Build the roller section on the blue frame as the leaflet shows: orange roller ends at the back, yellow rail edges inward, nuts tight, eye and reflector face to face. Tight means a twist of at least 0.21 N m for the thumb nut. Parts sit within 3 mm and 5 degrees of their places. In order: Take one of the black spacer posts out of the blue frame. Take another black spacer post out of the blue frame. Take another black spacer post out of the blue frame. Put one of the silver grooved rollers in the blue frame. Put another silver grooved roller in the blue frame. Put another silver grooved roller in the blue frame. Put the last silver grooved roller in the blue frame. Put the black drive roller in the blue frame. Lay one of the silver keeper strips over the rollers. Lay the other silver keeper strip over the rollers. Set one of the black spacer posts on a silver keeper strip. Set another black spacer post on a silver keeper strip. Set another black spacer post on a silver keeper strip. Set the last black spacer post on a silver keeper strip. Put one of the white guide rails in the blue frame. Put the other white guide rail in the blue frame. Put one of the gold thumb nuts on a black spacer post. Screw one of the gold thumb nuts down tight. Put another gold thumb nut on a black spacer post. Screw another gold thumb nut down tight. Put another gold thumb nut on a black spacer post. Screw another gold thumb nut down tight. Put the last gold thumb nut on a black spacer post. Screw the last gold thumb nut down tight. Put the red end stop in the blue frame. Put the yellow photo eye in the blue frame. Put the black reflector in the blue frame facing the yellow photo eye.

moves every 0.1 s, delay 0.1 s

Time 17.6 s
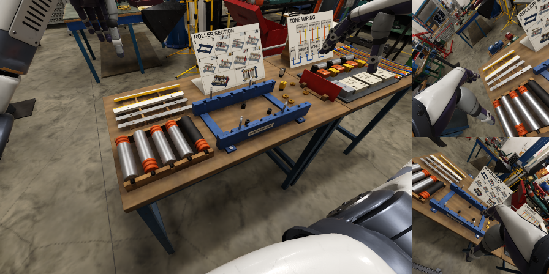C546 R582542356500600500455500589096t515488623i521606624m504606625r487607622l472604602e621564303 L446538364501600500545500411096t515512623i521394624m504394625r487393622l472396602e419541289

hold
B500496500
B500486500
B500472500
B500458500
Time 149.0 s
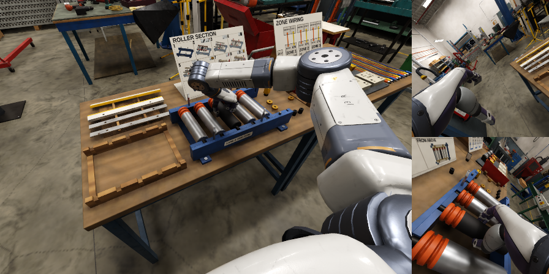C547 R518616397501600502590498544041t514520624i523576625m506576625r490543556l478542551e564548344 L367542273482591538541542419096t515512623i521394624m504394625r487393622l472396602e375551164

R499499499
hold
R500498499
hold
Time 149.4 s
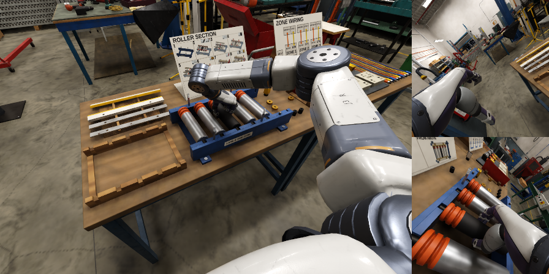C547 R518618397501600502590498544041t514520624i523576625m506576625r490543556l478542551e564547344 L367542273482591538541542419096t515512623i521394624m504394625r487393622l472396602e375551164

hold
R500500499t502522495i499489498m499489497
Rt500499500i500499500m500499500
Rt500498500i500502500m500502500
Rt500496500i500504500m500504500
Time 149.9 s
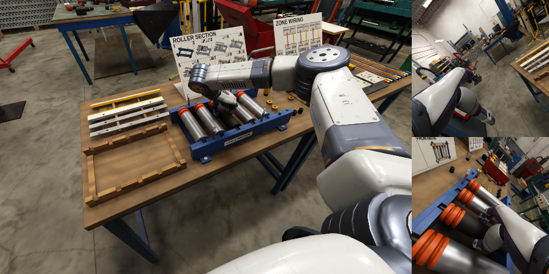C547 R518617397501600503590498544044t514518624i523577625m506577626r490543556l478542551e563548344 L367542273482591538541542419096t515512623i521394624m504394625r487393622l472396602e375551164

Rt500492500i500506500m500506500r500499502l500499501
Rt501494500i500506500m500506500r500500504l501497503
Rt501497500i500502500m500506500r500499503l500499504
Rt501501500i500497500r500498506l500499503
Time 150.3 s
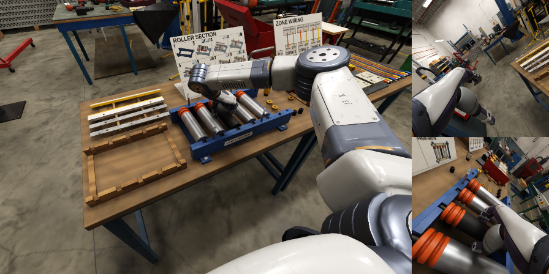C546 R518617397501600503590498545055t515512624i523583625m506581626r490542559l478540553e564548344 L367542273482591538541542419096t515512623i521394624m504394625r487393622l472396602e376551164

Rm500505499r500498505l500501504
Rt500501500r500500504l501499505
Rr500500502
Rm500505500r500500502
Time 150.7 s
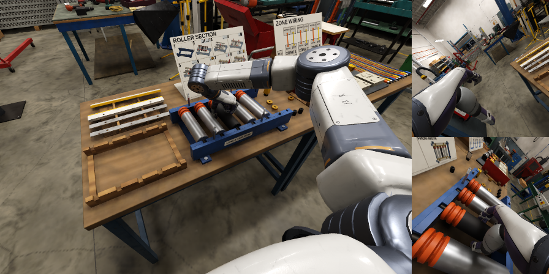C546 R518617397501600503590498545053t515513624i523581625m506582625r490541564l478540557e564548344 L367542273482591538541542419096t515512623i521394624m504394625r487393622l472396602e376551164

Ri500498500m500506501
R501500501
R502497501
R502492501i500497500
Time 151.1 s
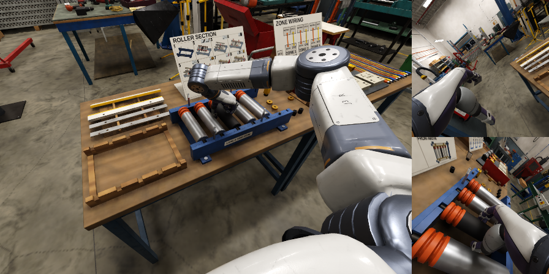C546 R518617397501600503590498544053t515513624i524581626m506583625r490541566l479539559e563548344 L367542273482591538541542419096t515512623i521394624m504394625r487393622l472396602e376551164

R502485500
R502478499i500499500m500502500
R500469499t500505500i500499500m500496500
R499461499t501511499i500496499m500492499r500500498l500500498
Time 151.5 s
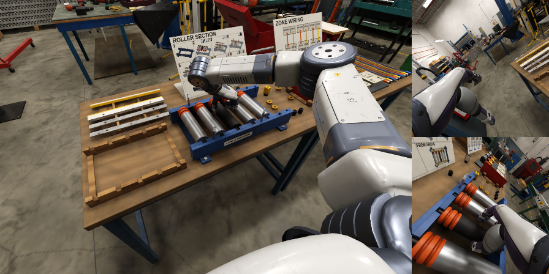C547 R518611397501600503590498544054t515513624i524579626m506587625r490541566l479539559e564545344 L367542273482591538541542419096t515512623i521394624m504394625r487393622l472396602e375551164

R498454499500499500500t500499500i500502500m500495500r500500501l500500501
R497452499500496500500t500497500i500502500m500501500r500500501l500500501
R493463498499490500500m500502500l500500501
R488478497499485500500t500498500m500499500
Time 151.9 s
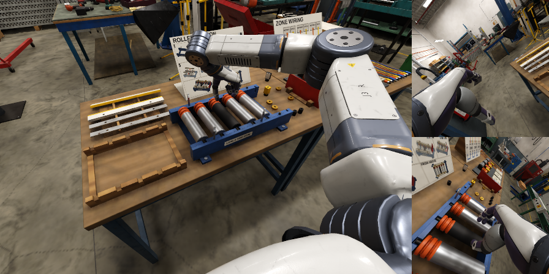C546 R518595397501600503589498546049t515516624i524579625m506581625r490541566l479539560e566539343 L367542273482591538541542419096t515512623i521394624m504394625r487393622l472396602e375551164

R485490496499482500500m500497500e503491497
R485494496500481500500m500496500
R485495496500480500500m500498500
R485495495500480500500t500501500m500500501
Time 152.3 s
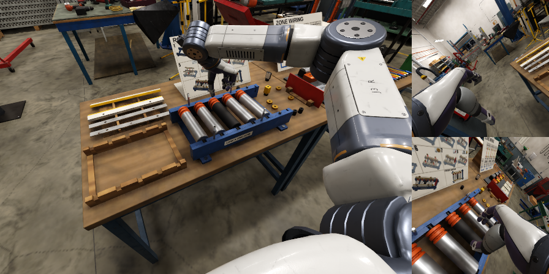C547 R512588395501600502574498568050t515515624i524579625m506579625r490541566l479539560e568535341 L367542273482591538541542419096t515512623i521394624m504394625r487393622l472396602e375551164

R485496495500481500500i500499500m500499500
R484497495500481500500
R484497495499481500500t500505500i500497500m500497499r500500499l500500499
R484497494499480500500t500501500i500499500m500499500r500499500l501500500e505496498
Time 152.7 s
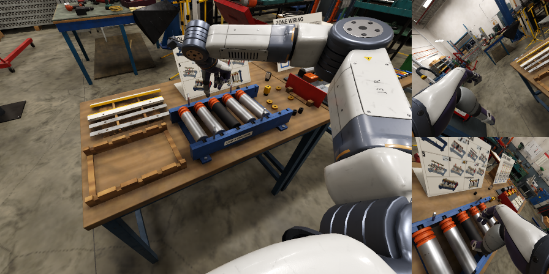C546 R506586393500600502556498583048t515515624i524579625m506579625r490541566l479539560e570534341 L367542273482591538541542419096t515512623i521394624m504394625r487393622l472396602e375551164

R484496494500480500500
R485495494500481500500
R486496494500481501500
R485496495499481501500t500501500i500499500
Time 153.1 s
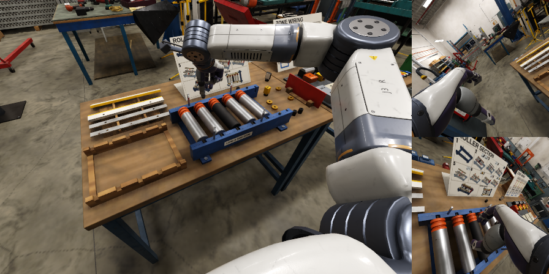C546 R499585391501600501528499596046t515517624i524578625m506578625r490540566l479539560e571534340 L367542273482591538541542419096t515512623i521394624m504394625r487393622l472396602e375551164

R485496496499480500500t500505500i500497500m500497500r500501499l500500499
R484495496500480500500t500499500i501500500m500499500r500501500l499500500
R484495495500481500500t500499500i500499500m500499500
R484495495500481501500t500499500e502498498
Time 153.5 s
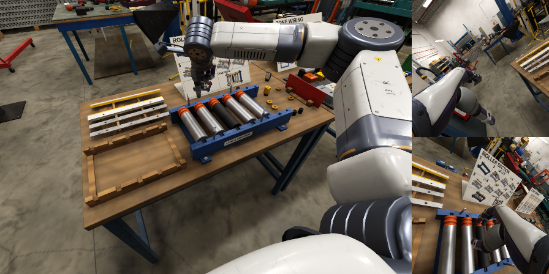C546 R493583389500600501501499600043t515518624i524576625m506576625r490540566l479539559e573534340 L367542273482591538541542419096t515512623i521394624m504394625r487393622l472396602e375551164

R485496495500481500500 Le500500500
R486496494500481500500m500499500l501500500
R487496494499482500500
R489497495499484501500
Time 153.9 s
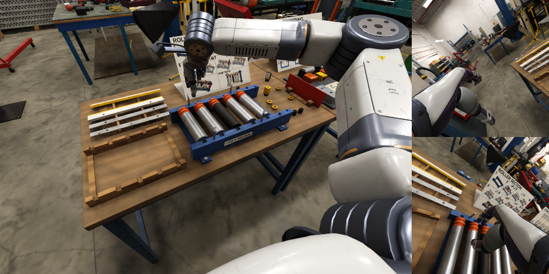C546 R487582387500600501475500597043t515518624i524576625m506576625r490541566l479539560e574533339 L367542273482591538541542419096t515512623i521394624m504394625r487393622l472396602e375551164

R490496497500487501500
R492497497500489500500t500501500
R494497498500492500500i500499500
R496498498499495500500
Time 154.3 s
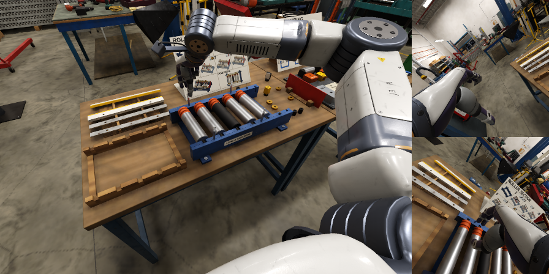C547 R483580385500600500458500591042t515518624i524576625m506575625r490541566l479539560e574534339 L367542273482591538541542419096t515512623i521394624m504394625r487393622l472396602e375551164

hold
R499500500500499500500
R500500500
hold
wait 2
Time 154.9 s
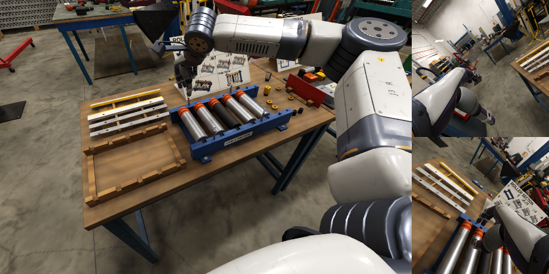C546 R482580385500600500455500589041t515519624i524575625m506575625r490541566l479539560e574534339 L367542273482591538541542419096t515512623i521394624m504394625r487393622l472396602e375551164

hold
R500501501
hold
R500501501
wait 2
B500499500
B500491500
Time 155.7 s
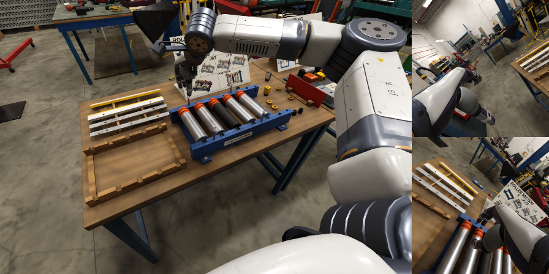C546 R482580385500600500455500589041t515519624i524575625m506575625r490541566l479539560e574534340 L367542273482591538541542419096t515512623i521394624m504394625r487393622l472396602e375551164

B500476500
B500461500
B500450499
B500446499
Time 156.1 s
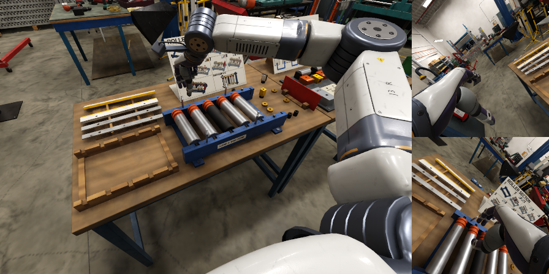C546 R483580385501600500455500589041t515519624i524575625m506575625r490541566l479539560e573534339 L367542273482591538541542419096t515512623i521394624m504394625r487393622l472396602e374551163

B500450499
B500461500
B500476500
B500492502
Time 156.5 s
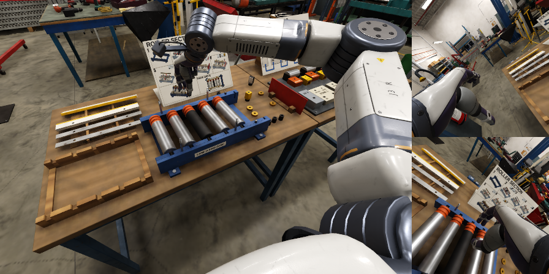C547 R482580385500600500455500589041t515519624i524575625m506575625r490541566l479539560e572534338 L367542273481591538541542419096t515512623i521394624m504394625r487393622l472396602e373551163

B500501511
B500502525
B500501540
B500500553
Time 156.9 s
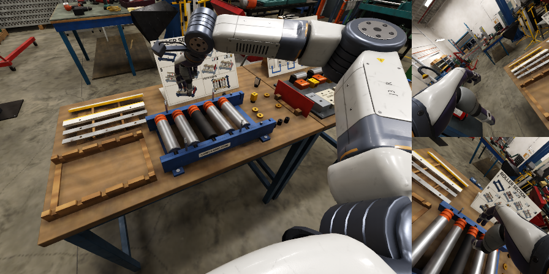C546 R482580385500600500455500589041t515519624i524575625m506575625r490541566l479539560e574534340 L367542273482591538541542419096t515512623i521394624m504394625r487393622l472396602e376551164

B500499563
B500499570
B500500574
B500500574
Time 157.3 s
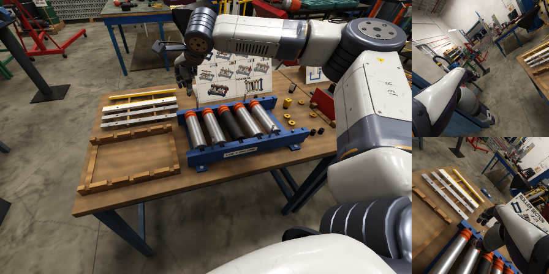C547 R482580385500600500455500589041t515519624i524575625m506575625r490541566l479539560e577534337 L367542273482591538541542419096t515512623i521394624m504394625r487393622l472396602e374551168

B500500570
B500500564
B500500554
B500500543
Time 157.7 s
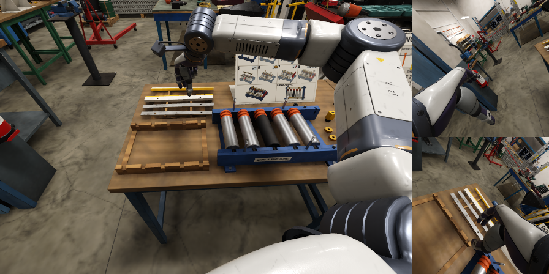C546 R482580385500600500455500589041t515519624i524575625m506575625r490541566l479539560e576534338 L367542273482591538541542419096t515512623i521394624m504394625r487393622l472396602e374551167

B500500529
B500500513
hold
hold
